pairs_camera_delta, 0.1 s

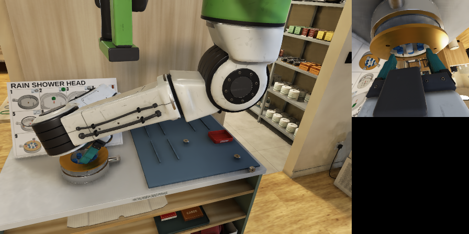R -342 132 848, -64 76 10, 41 45 -79, 81. Base. Camera 1463, 7 -88 -47

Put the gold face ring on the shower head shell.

position x=+0 y=+3 z=+2 rotation rx=-0.1 ry=-0.1 rz=+0.1 grip=+13 | base forward=+0 left=+0 turn_left=+0.0
